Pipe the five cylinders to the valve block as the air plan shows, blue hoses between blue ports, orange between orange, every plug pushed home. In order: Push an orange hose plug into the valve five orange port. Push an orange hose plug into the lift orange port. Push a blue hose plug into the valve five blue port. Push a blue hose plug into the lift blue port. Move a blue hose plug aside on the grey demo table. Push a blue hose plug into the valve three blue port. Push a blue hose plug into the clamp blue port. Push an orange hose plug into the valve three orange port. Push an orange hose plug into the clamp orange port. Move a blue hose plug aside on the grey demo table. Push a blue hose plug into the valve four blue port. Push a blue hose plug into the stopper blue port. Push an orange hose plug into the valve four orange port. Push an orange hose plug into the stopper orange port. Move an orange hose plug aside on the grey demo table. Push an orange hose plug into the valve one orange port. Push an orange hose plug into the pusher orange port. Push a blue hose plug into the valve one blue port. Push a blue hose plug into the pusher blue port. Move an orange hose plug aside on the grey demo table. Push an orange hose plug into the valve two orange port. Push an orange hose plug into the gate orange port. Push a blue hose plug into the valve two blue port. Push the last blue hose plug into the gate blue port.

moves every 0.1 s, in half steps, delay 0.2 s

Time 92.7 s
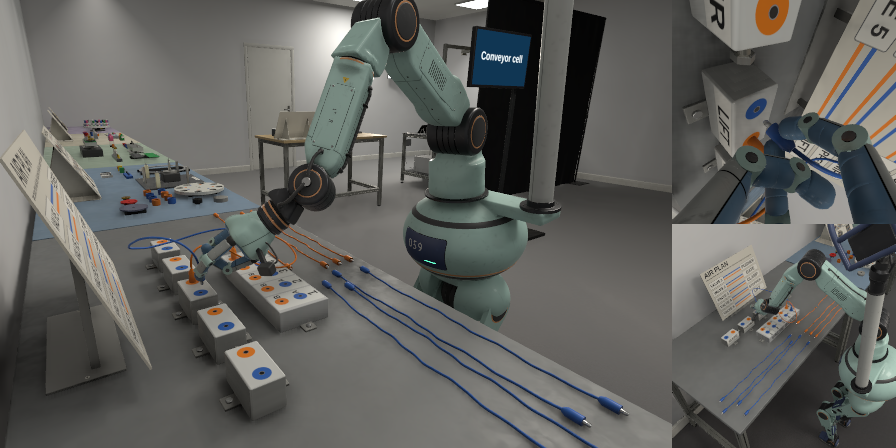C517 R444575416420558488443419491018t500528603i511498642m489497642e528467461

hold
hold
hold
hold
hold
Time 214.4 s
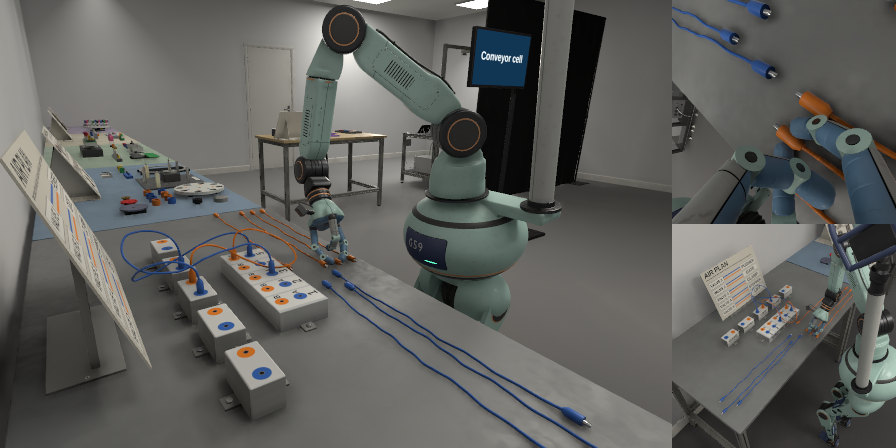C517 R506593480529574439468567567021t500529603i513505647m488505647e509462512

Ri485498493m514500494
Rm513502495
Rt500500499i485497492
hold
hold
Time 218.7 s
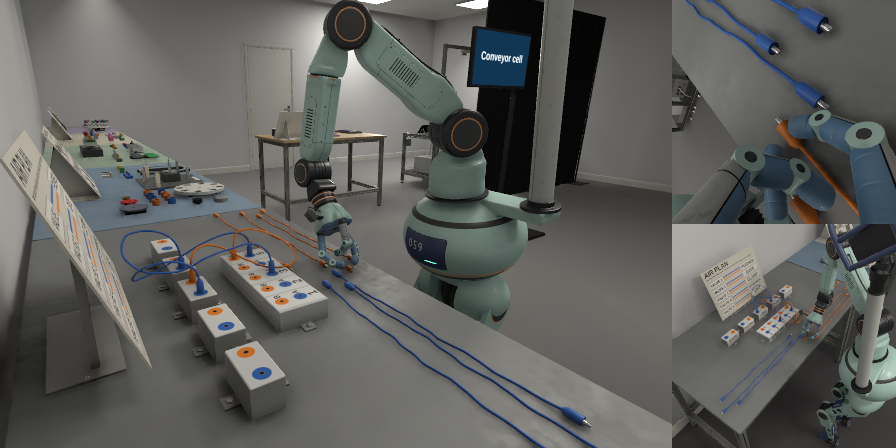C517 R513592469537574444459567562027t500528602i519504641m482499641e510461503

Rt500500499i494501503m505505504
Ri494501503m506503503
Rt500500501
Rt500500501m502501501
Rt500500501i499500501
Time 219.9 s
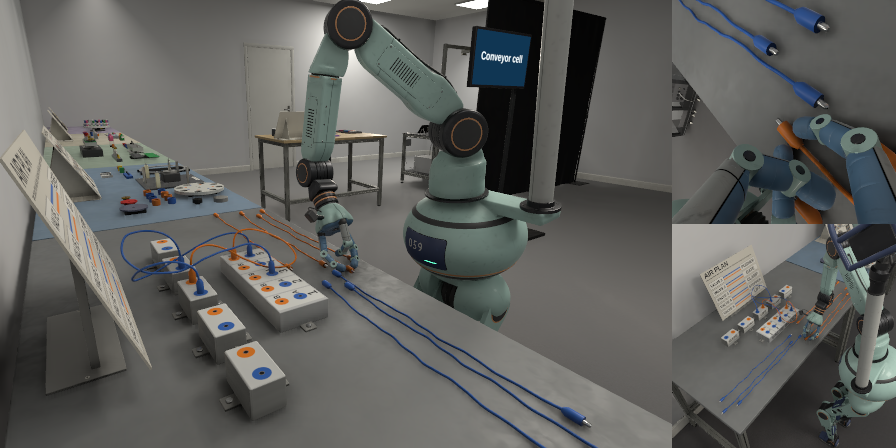C517 R514593469534574443462567564026t500528602i515509646m484508646e511461503

R502510499i500502501m501502501
Ri501506503m500506503
R501506497i501510504m499510504
Ri502514505m498514505
Ri503518505m496518505
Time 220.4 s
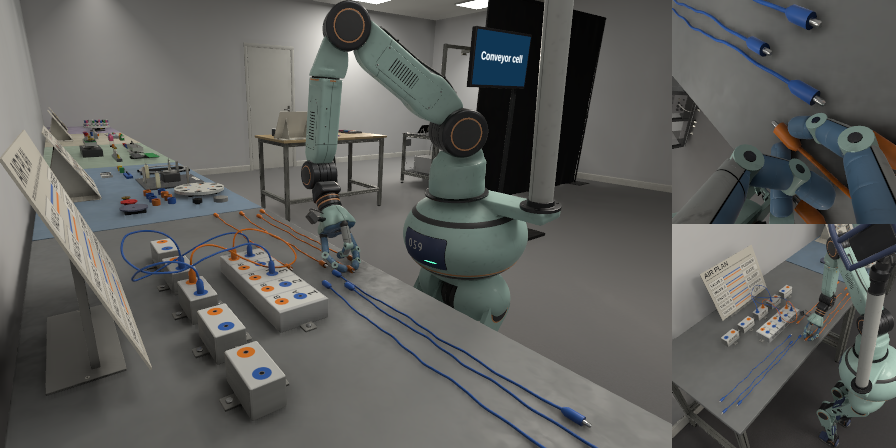C517 R514594469531574441465567566023t500528602i514505645m486505645e510462504

Ri504521504m495521504
hold
Ri490495497m510495497
Ri481489488m519489488
hold
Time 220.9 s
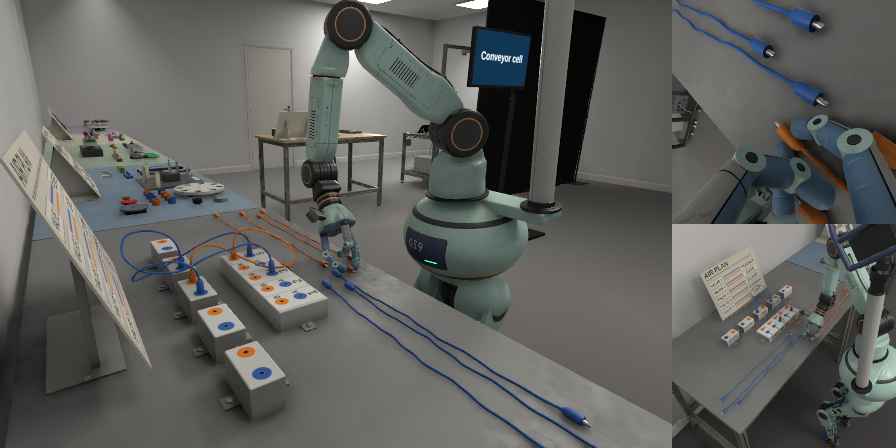C517 R514593469531574441465567565024t500528602i514507647m486507647e510461504

Ri484496490m516496490
Ri484499492m515499492
Ri484498492
Ri484497491
hold
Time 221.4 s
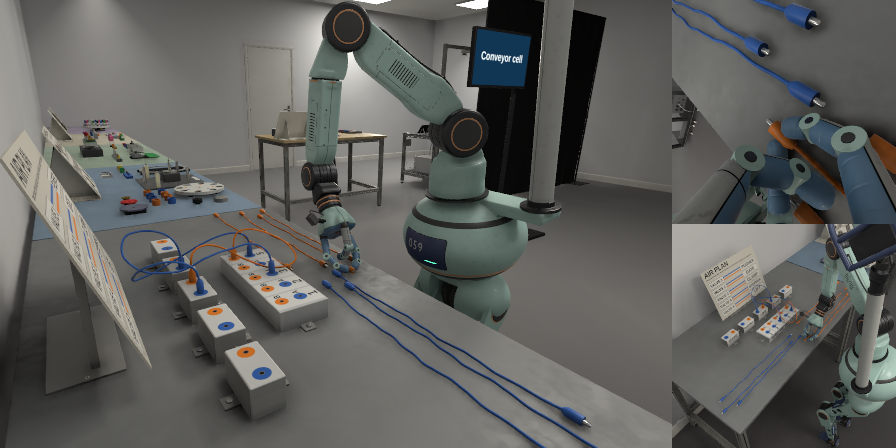C517 R514595468531574441465567566018t500528602i512500644m489500644e510462503

hold
hold
Ri481496488m519496488
Ri480496487
hold
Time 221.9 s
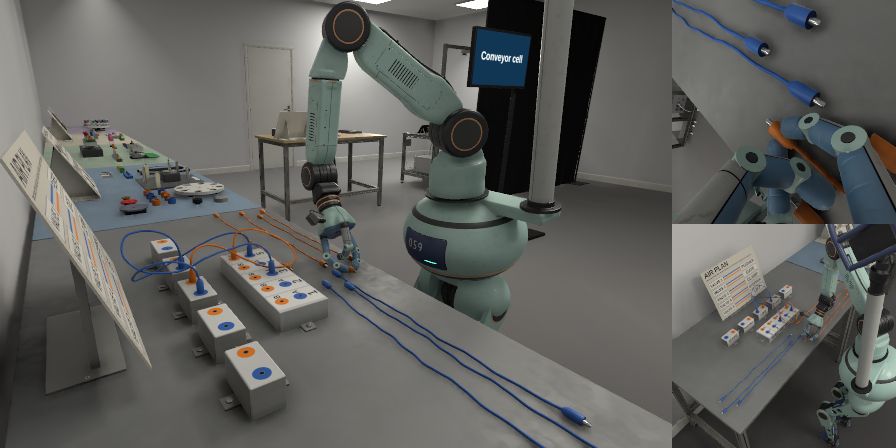C517 R514595468531574441465567566018t500528602i512499644m489500644e510462503

Ri481498489
hold
hold
hold
hold
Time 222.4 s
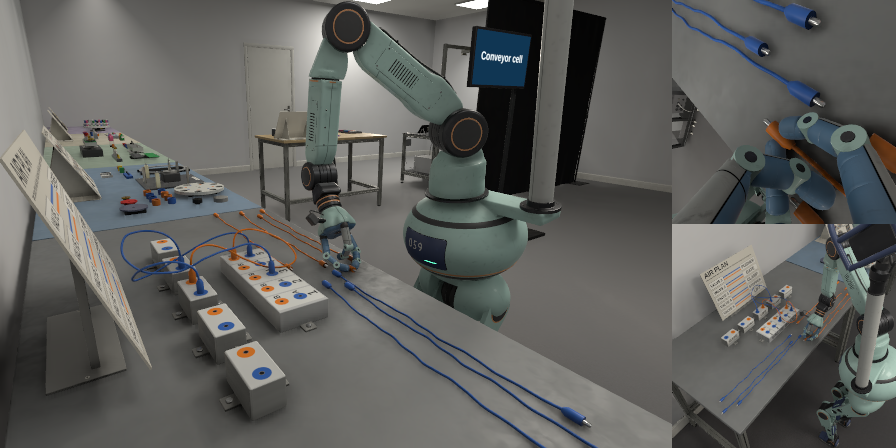C517 R514595468531574441465567566018t500528602i511498643m489498643e510462503

hold
R500474500499500504500
R502444499500498511500
R504422492507484512500
R509412478516464509500
R523420451527446509500
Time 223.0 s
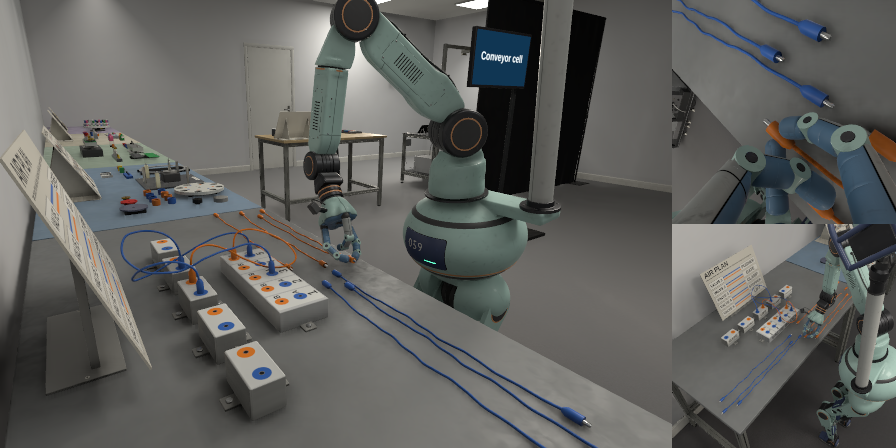C517 R514587468529576442461565565018t500528602i511498643m489498643e514456504

R536440429532434512500
R544460416536430517500
R549472412536432523500
R552480409534434530500
R552484411530438536500
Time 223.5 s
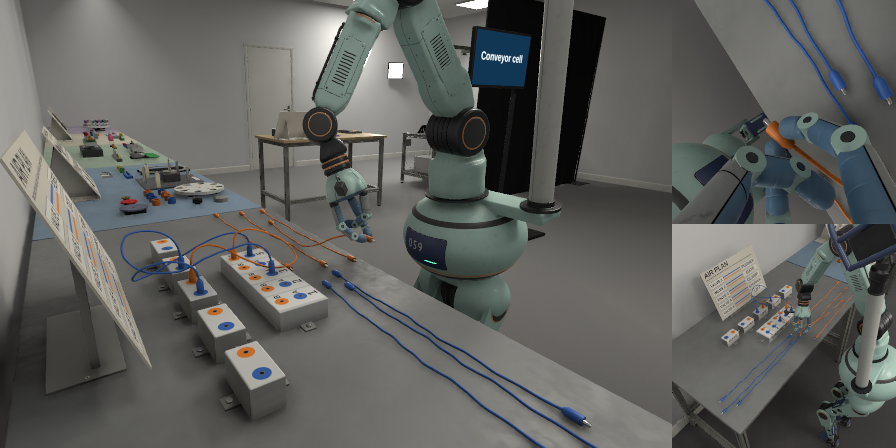C517 R523571454538591486422540548018t500528602i511498643m489498643e538441491

R547482408525444544500
R533474409516450556500
R489462429506466564500
R444452457498484569500
R414452485493494569500
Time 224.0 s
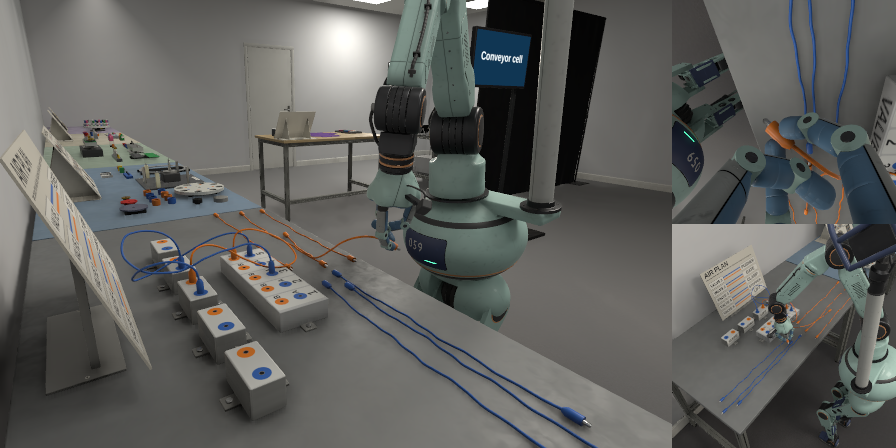C517 R531565431494598521400493505018t500528602i511498643m489497643e555441474

R401458509491500567500
R397464521485502563500
R396466523479500559500
R390476525477498553500
R391494527476498545500
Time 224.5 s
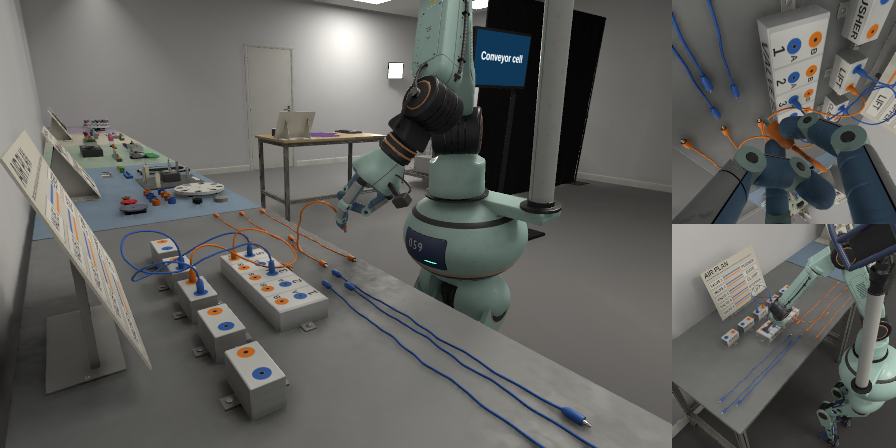C517 R505552429438578513422437505018t500528602i511498643m489497643e560438475

R405532524486502531500
R422568520495504517500
R439590514504506505500
R452594513509508497500
R452580515509510497500
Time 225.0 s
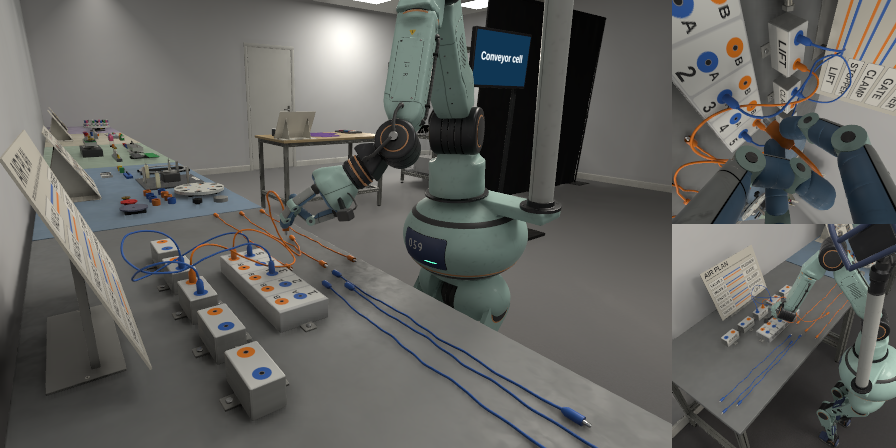C517 R480558434418558505444419514018t500528602i511498643m489497642e551444470

R450560516504510499500
R452542513501510502500
R459530511501508502500
R477516506
R492504503500502500500
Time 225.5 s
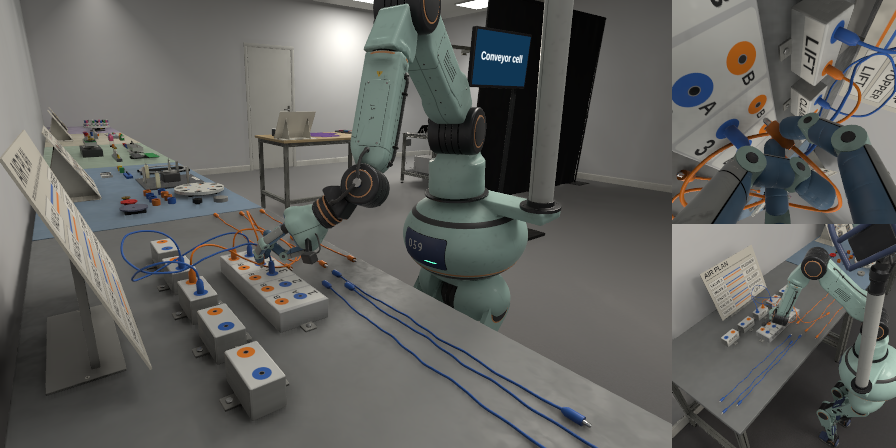C517 R467575437420558515444419516018t500528602i511498643m489497642e538459460

hold
hold
hold
hold
hold
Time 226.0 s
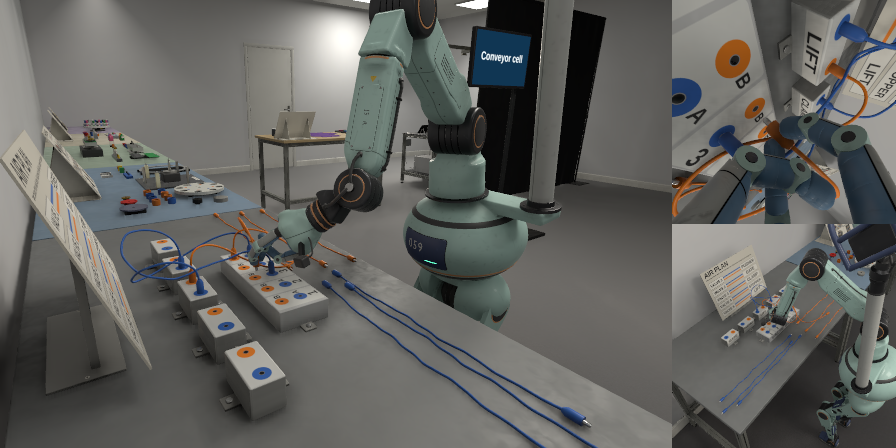C517 R465577437420558516444419516018t500528602i511498643m489496642e536462459

hold
hold
hold
R500502500
R496510499504496499500
R493516498508492499500
